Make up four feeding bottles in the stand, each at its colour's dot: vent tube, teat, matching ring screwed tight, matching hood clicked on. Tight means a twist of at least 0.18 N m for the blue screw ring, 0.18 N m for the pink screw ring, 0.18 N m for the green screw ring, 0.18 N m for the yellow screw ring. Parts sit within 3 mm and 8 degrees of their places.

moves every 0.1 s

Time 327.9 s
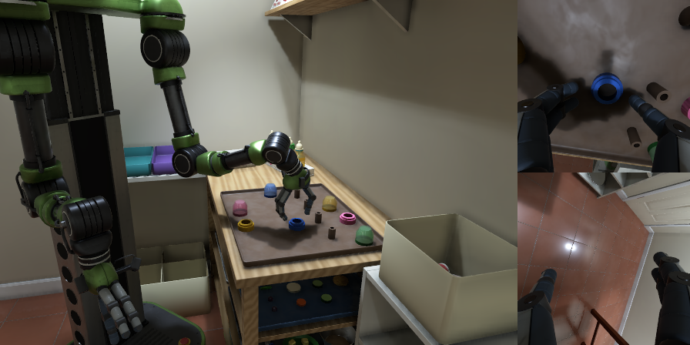C519 R433631388546573450550432446126t500425646i512574647m488574647e358592468 L531624510500600500593500536068t500543645i512458647m488458647e441590544

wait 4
L499499501
L500499502
hold
hold
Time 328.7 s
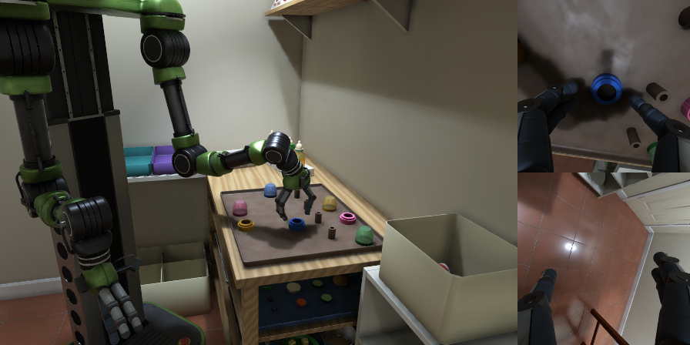C519 R433631388546573450550432446126t500425646i512574647m488574647e358592468 L531624510500600500593500536068t500543645i512458647m488458647e441590545

hold
L501502500
L502506501
L504511501
L504515501
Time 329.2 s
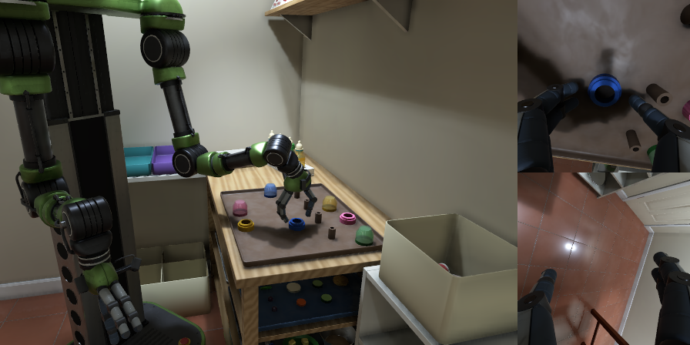C519 R433631388546573450550432446126t500425646i512574647m488574647e358592468 L532626510500600500593500536068t500543645i512458647m488458647e442590544

L503516501
L501515501
L500513501
L499509501
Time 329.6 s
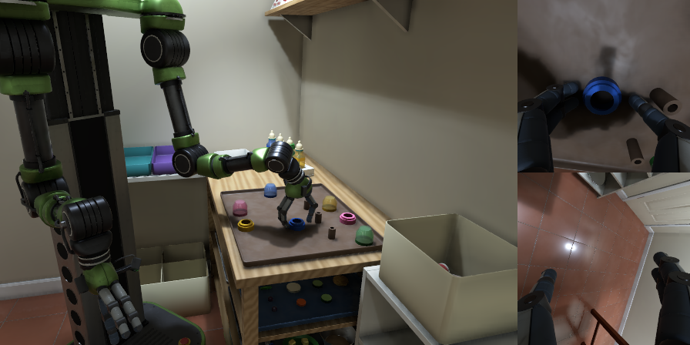C519 R433631388546573450550432446126t500425646i512574647m488574647e358592468 L533631510500600500593500536068t500543645i512458647m488458647e441590545

L499506500
hold
hold
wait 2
Lt500495500i500505500m500505500
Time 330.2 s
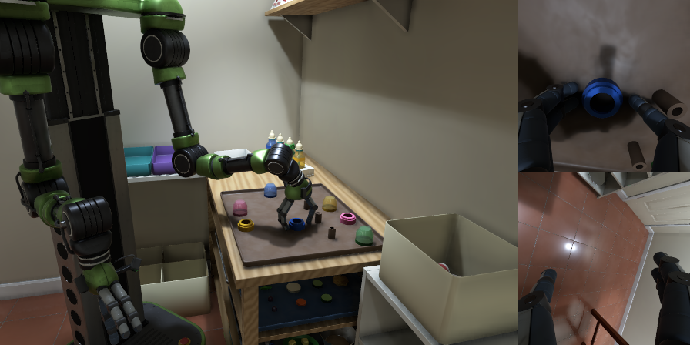C519 R433631388546573450550432446126t500425646i512574647m488574647e358592468 L533633510500600500593500536068t500543645i512458647m488458647e441590545

L500499501
Lt500495500i500505500m500505500
Lt500495500i500505500m500505500
Lt500495500i500505500m500505500
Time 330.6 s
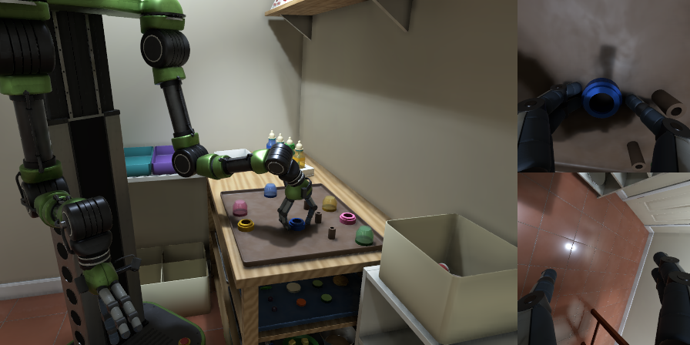C519 R433631388546573450550432446126t500425646i512574647m488574647e358592468 L533633510500600500593500536058t500538645i512463647m488463647e441590545

Lt500495500i500505500m500505500
Lt500495500i500505500m500505500
Lt500495500i500505500m500505500
Lt500501500i500505500m500501500
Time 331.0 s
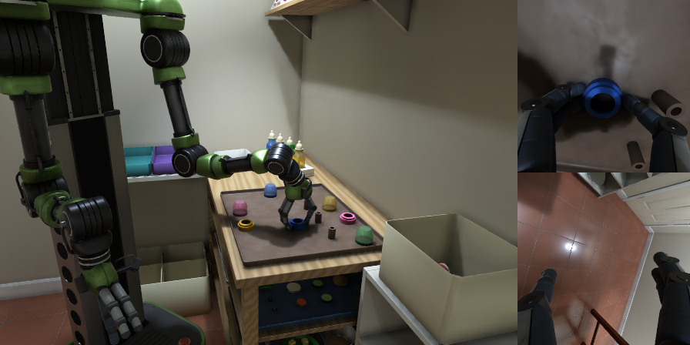C519 R433631388546573450550432446126t500425646i512574647m488574647e358592468 L533633510500600500593500536048t500533645i512468647m488468647e441590545

Lt500498500i500502500m500502500
Lt500493499i500504499m500505499
Lt500487497i500507498m500509498
Lt500487497i500509498m500509498
Lt500487497i500510498m500511498
Lt500488498
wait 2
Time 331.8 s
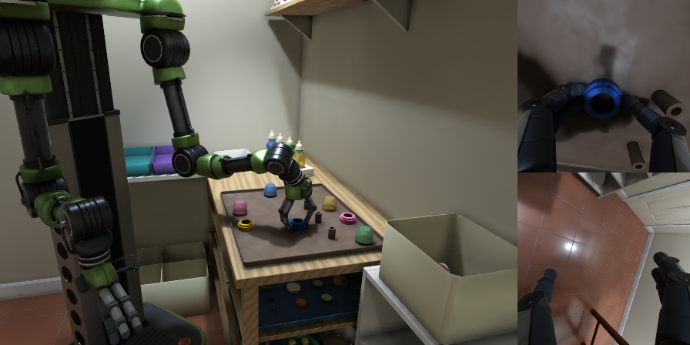C519 R433631388546573450550432446126t500425646i512574647m488574647e358592468 L533633510500600500593500536046t500532645i512469647m488468647e441590545

L499490500
L499479500
L499463501
L498453505500499500500
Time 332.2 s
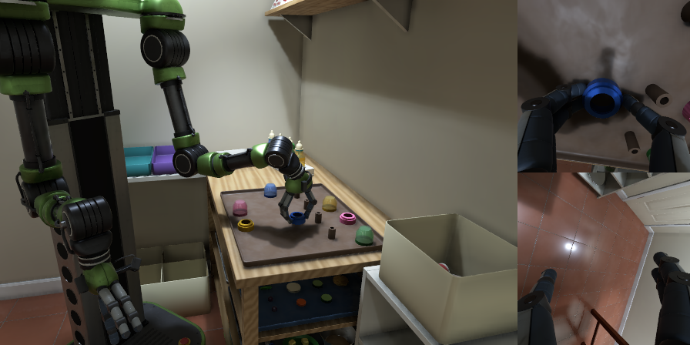C519 R433631388546573450550432446126t500425646i512574647m488574647e358592468 L533625510501600500593499536046t500532645i512469647m488468647e442590544

L497453519500495500500
L494460536500490501500
L493471550500485501500
L493479559500482501500
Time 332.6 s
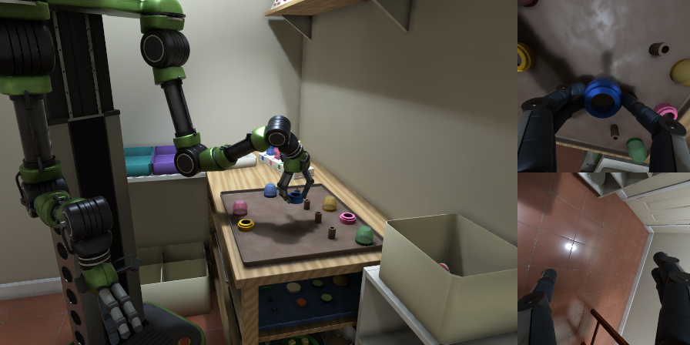C519 R433631388546573450550432446126t500425646i512574647m488574647e358592468 L531612522500600500589500546046t500532645i512469647m488468647e443590545

L492484562500480500500
L490486564500480500500
L489487563501479500500
L489487563501479500500
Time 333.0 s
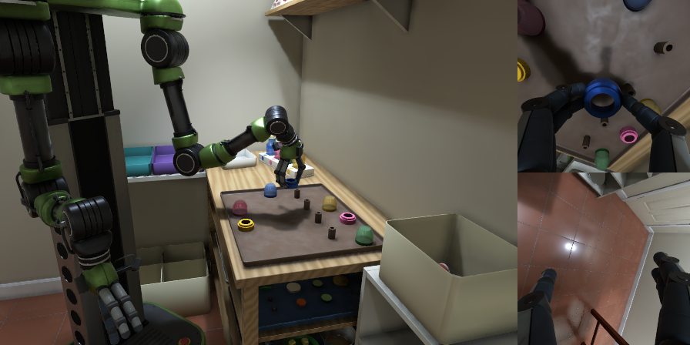C519 R433631388546573450550432446126t500425646i512574647m488574647e358592468 L529608543500600499575500566046t500532645i512469647m488468647e441591550

L490487562501478500500
L490487562501478500500
L489488561501478501500
L489487561501478500500
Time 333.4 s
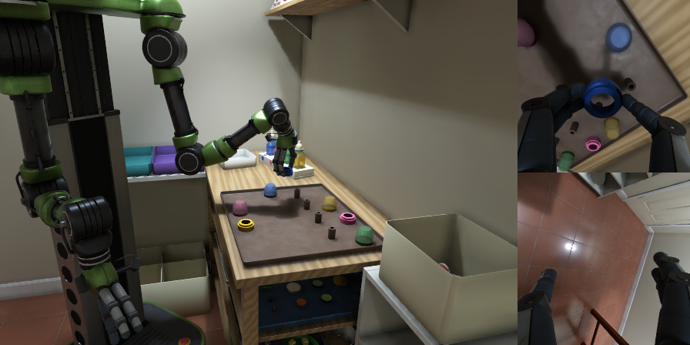C519 R433631388546573450550432446126t500425646i512574647m488574647e358592468 L526604563500600499556500583046t500532645i512469647m488468647e441591553

L490486561501478500500
L491485562501477500500
L492484562500478500500
L492485562500478501500
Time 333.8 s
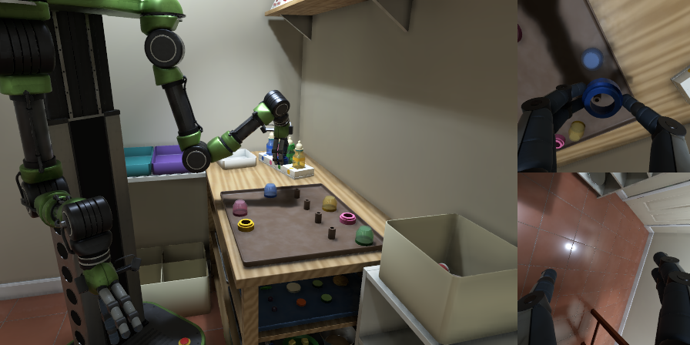C519 R433631388546573450550432446126t500425646i512574647m488574647e358592468 L523599584501600499533501594046t500532645i512469647m488468647e444590557

L492485563501479500500
L490486563501479501500
L490487564501479500500
L490488565501480500500
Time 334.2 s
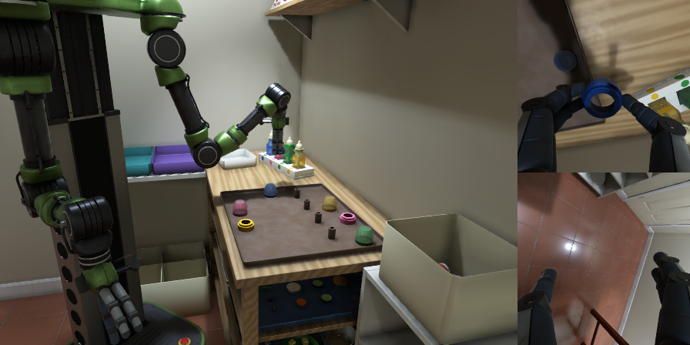C519 R433631388546573450550432446126t500425646i512574647m488574647e358592468 L521595605500600499509501600046t500532645i512469647m488468647e451588563

L489488564501480500500
L489488563501481500500
L490488562501481500500
L491489562501482500500
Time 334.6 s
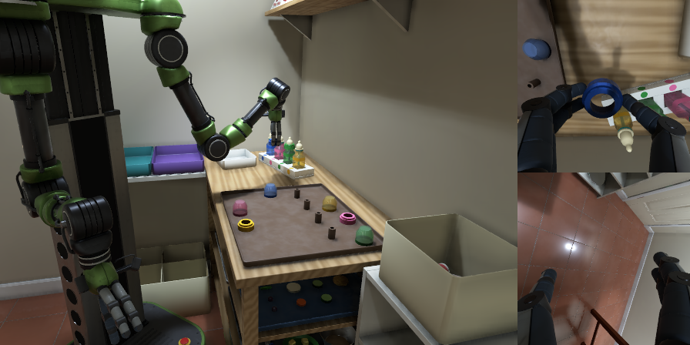C519 R433631388546573450550432447126t500425646i512574647m488574647e358592468 L518591626500600500487500599046t500531645i512469647m488468647e457584572

L493490563501483500500
L495491563500484500500
L496491564500485500500
L496492564501485500500
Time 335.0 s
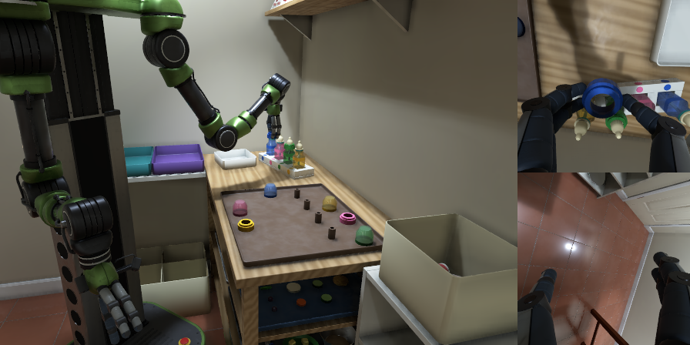C519 R433631388546573450550432447126t500425646i512574647m488574647e358592468 L517589648500600499469501595046t500531645i512469647m488468647e464578584

L497495565501486500500
L498497566501487500500
L499497566501487500500
L499497565501488499500
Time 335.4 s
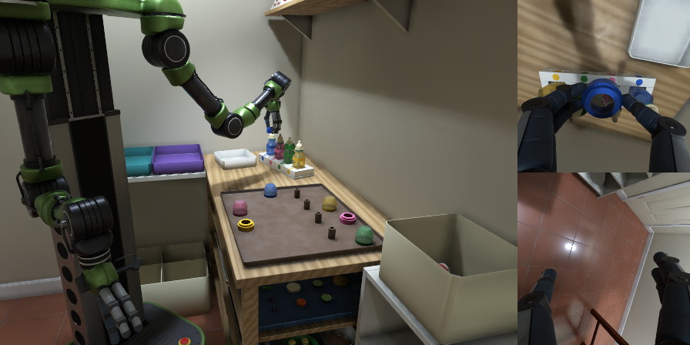C519 R433631388546573450550432447126t500425646i512574647m488574647e358592468 L517588667499600499456500590046t500531645i512469647m488468647e469569598

L500497563501488499500
L500497562501489499500
L501499562501489500500
L501503560501490500500
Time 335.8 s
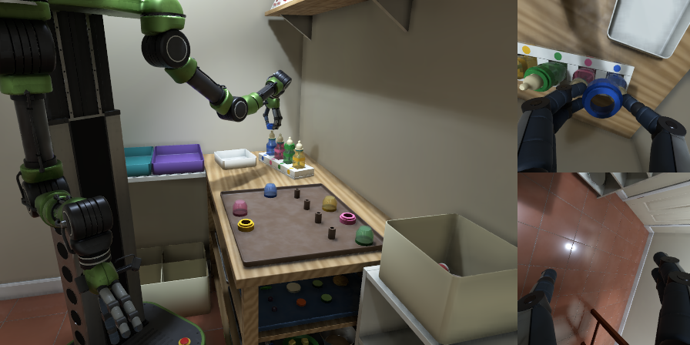C519 R433631388546573450550432447126t500425646i512574647m488574647e358592468 L518588691499600499443500582046t500531645i512469647m488468647e473555611

L501516543501493500500
L499529524501496499500
L500533508
L500528502
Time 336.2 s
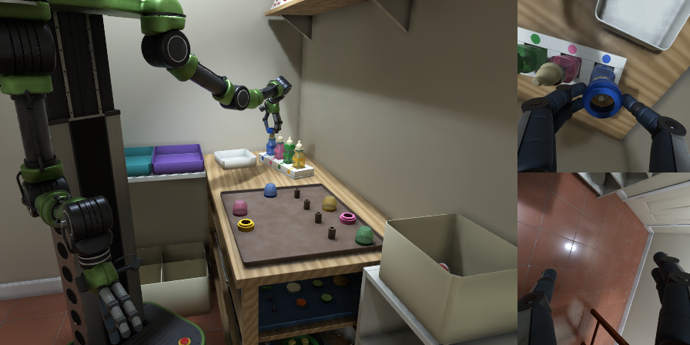C519 R433631388546573450550432447126t500425646i512574647m488574647e358592468 L518596700500600499439500579046t500531645i512469647m488468647e475544619

L501517500
hold
hold
hold
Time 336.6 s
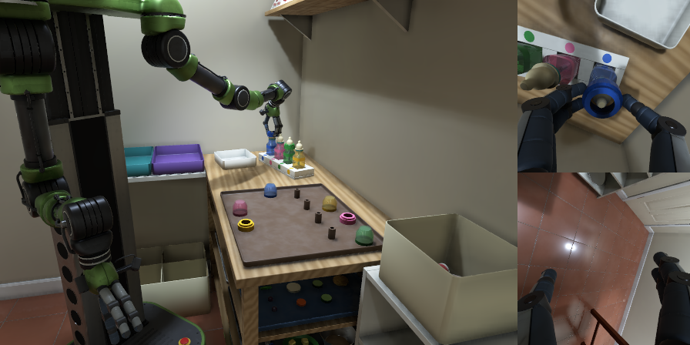C519 R433631388546573450550432447126t500425646i512574647m488574647e358592468 L518600700500600500439500579046t500531645i512469647m488468647e475544618

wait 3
L498499499
hold
L498499498
hold
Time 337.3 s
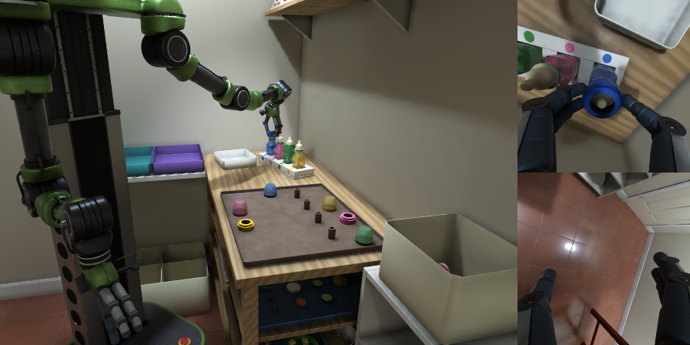C519 R433631388546573450550432447126t500425646i512574647m488574647e358592468 L518600700500600500439500579046t500531645i512469647m488468647e475545618

L498499499
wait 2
L498499499
L498501498
L497502498501500499500
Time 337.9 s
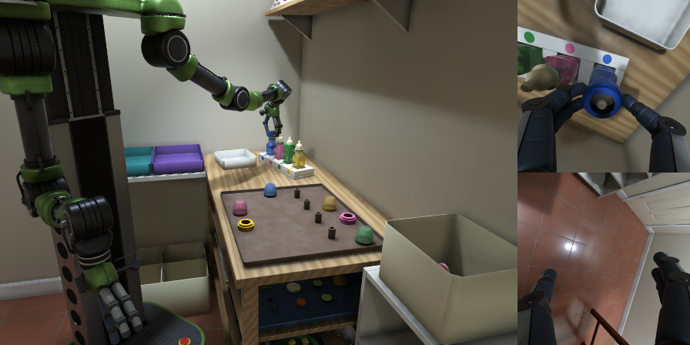C519 R433631388546573450550432447126t500425646i512574647m488574647e358592468 L518600700500600500439500579046t500531645i512469647m488468647e475546618

L497503498
hold
L498501499
L499500499
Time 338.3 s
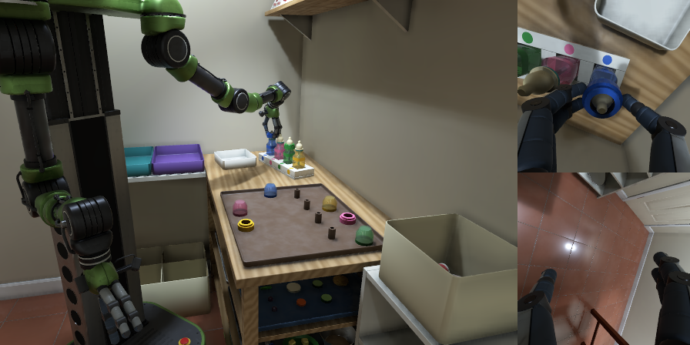C519 R433631388546573450550432447126t500425646i512574647m488574647e358592468 L518601699501600501439500579046t500531645i512469647m488468647e474547617

L499500498
hold
hold
L497500499
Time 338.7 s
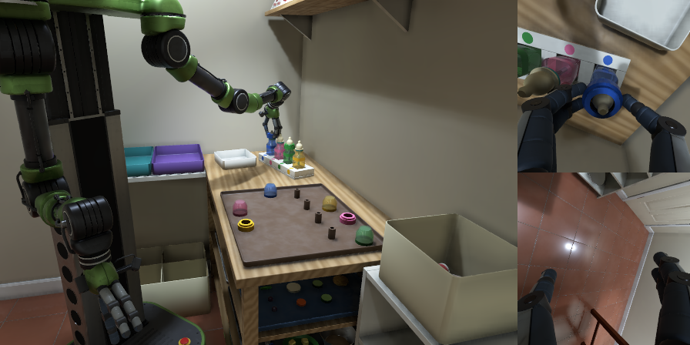C519 R433631388546573450550432447126t500425646i512574647m488574647e358592468 L518601699501600501439500579046t500531645i512469647m488468647e474548617

L497500500
L497500501
L498500502
L499500502
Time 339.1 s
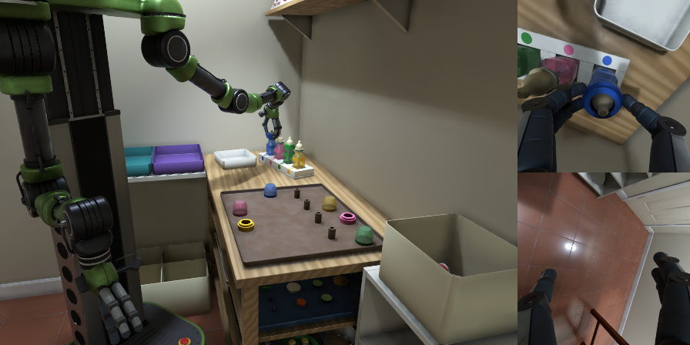C519 R433631388546573450550432447126t500425646i512574647m488574647e358592468 L517602699501600501439500579046t500531645i512469647m488468647e474548617

L500500501
L500501500
L500501498
hold
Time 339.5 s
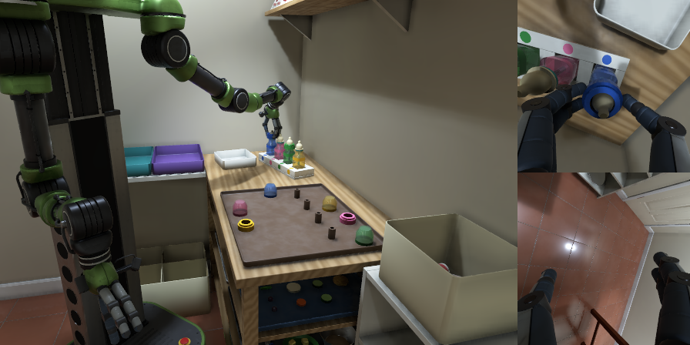C519 R433631388546573450550432447126t500425646i512574647m488574647e358592468 L518602699501600501439500579046t500531645i512469647m488468647e474547617

L499501497
L498501498
L497502498
hold
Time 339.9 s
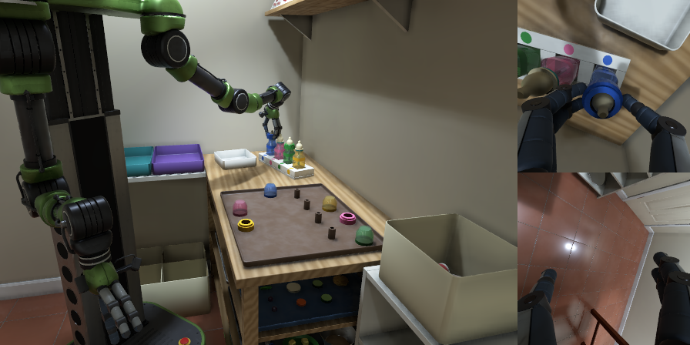C519 R433631388546573450550432447126t500425646i512574647m488574647e358592468 L518602699501600501439500579046t500531645i512469647m488468647e474548617

L497501500
L497501500500500500500
L498502501
L499502501
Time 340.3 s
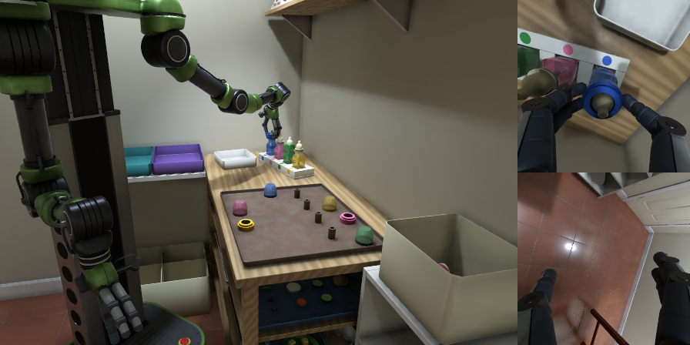C519 R433631388546573450550432446126t500425646i512574647m488574647e358592468 L517602699501600501439500579046t500531645i512469647m488468647e474548617

L500502501
L500501500
L500502499
L500502498
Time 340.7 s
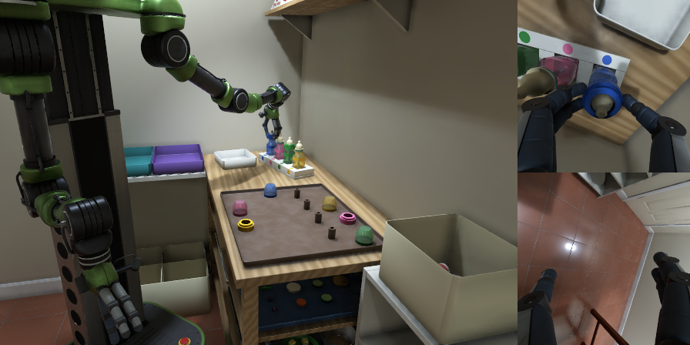C519 R433631388546573450550432446126t500425646i512574647m488574647e358592468 L518602699501600501439500579046t500532645i512469646m488468647e474547617

L499499500
L499500500
hold
hold
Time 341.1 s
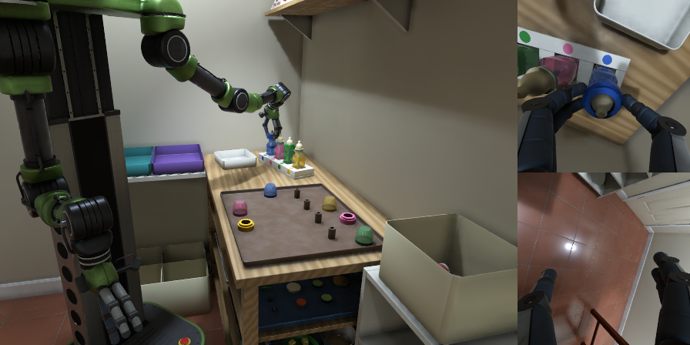C519 R433631388546573450550432447126t500425646i512574647m488574647e358592468 L518602699501600501439500579046t500532645i512469646m488468647e474547617

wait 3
L500501500
hold
L500500500
L500500499
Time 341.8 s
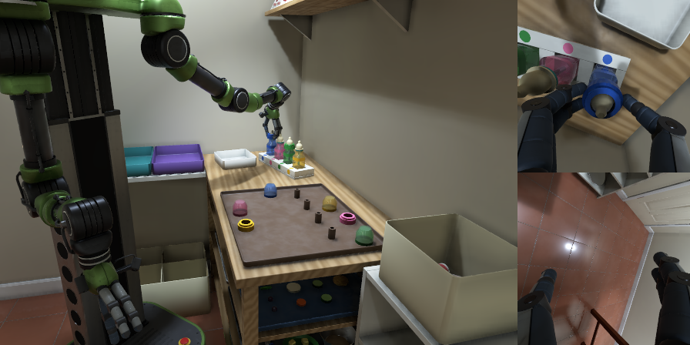C519 R433631388546573450550432446126t500425646i512574647m488574647e358592468 L518602699501600501439500579046t500532645i512469646m488468647e474547617

L501500499
hold
L500501499
hold
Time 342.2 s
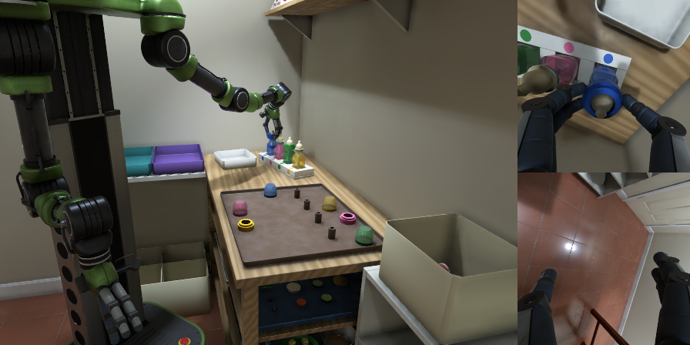C519 R433631388546573450550432447126t500425646i512574647m488574647e358592468 L519602699501600501439500579046t500532645i512469646m488468647e475546617

L499502499500500501500
hold
L500503499500500502500
hold
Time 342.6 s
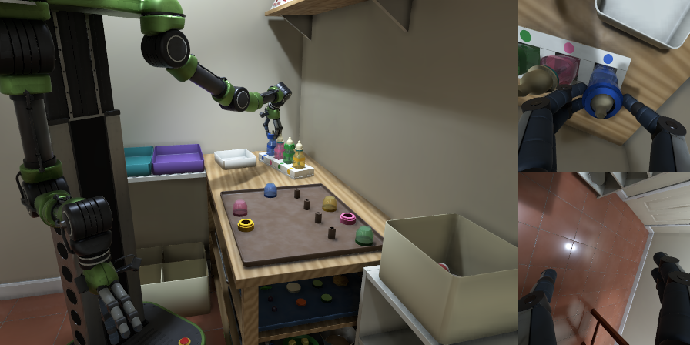C519 R433631388546573450550432446126t500425646i512574647m488574647e358592468 L519602699500600501439499579046t500532645i512470646m488468646e475546618

L499499500500500500500
hold
hold
hold
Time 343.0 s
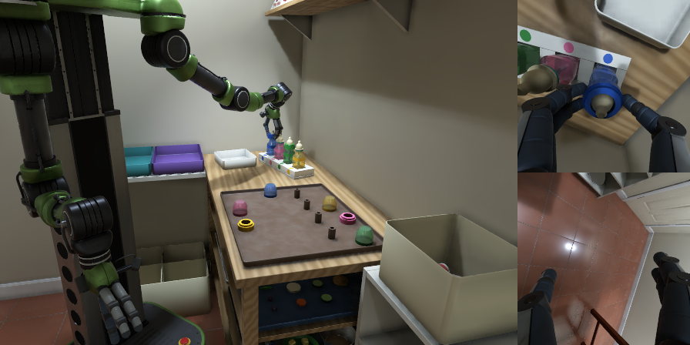C519 R433631388546573450550432447126t500425646i512574647m488574647e358592468 L519602699500600501439499579046t500532645i512470646m488469646e475546618

hold
hold
hold
L498500499501500498500
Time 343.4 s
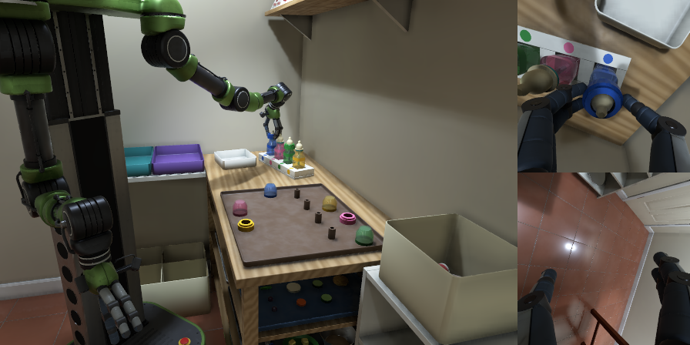C519 R433631388546573450550432447126t500425646i512574647m488574647e358592468 L519602699500600501439499579046t500532645i512470646m488469646e475546618

L498499500501500496500
L497499499502500494500
L497499500502500494500
L497499499501500495500
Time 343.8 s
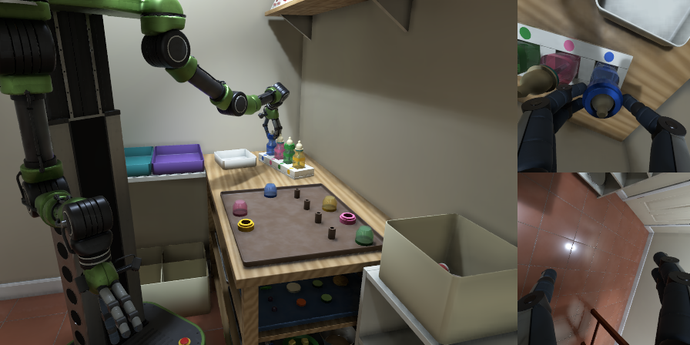C519 R433631388546573450550432447126t500425646i512574647m488574647e358592468 L518602699506600503439502579046t500532645i512470646m488468647e473550616

L497498498
L498499498500500499500
L499499498500500501500
L500500499500500503500
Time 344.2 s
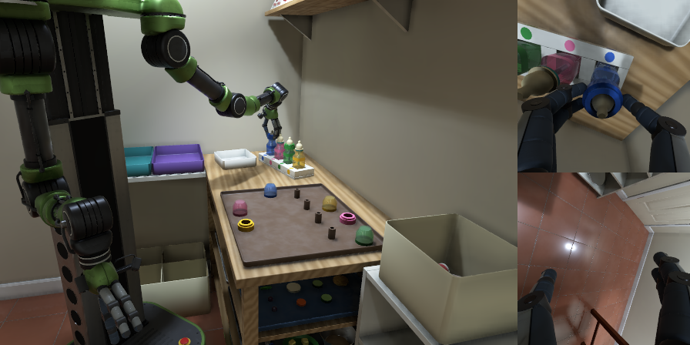C519 R433631388546573450550432447126t500425646i512574647m488574647e358592468 L518602699507600503439502579046t500532645i512470646m488468647e472552615

L500500500499500504500
L500500500499500505500
L500500500499500505500
L499500499
